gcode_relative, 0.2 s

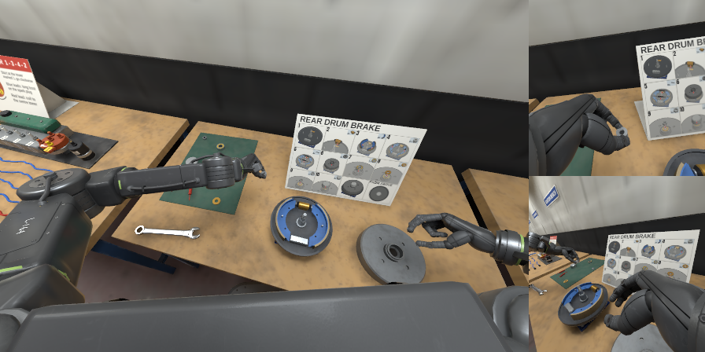R 233 -372 221, -5 77 -64, 100 7 0, 19, tips 12 23 104, 20 55 105, 6 55 105, -8 33 56, -18 33 50. L 471 -17 175, 1 -54 -84, -100 -1 0, 5, tips 14 -26 105, 13 -49 106, 5 -38 53, -9 -36 47, -18 -35 43. Base. Head -3 54. Camera 124 -5 643, 58 -3 -81, -5 -100 0

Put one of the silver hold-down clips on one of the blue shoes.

T1 G91 G1 X0.0 Y0.0 Z0.0 A0.0 B0.0 C0.0 S19.6
T2 G91 G1 X-28.1 Y-15.8 Z-8.3 A0.2 B0.4 C-5.8 S0.0
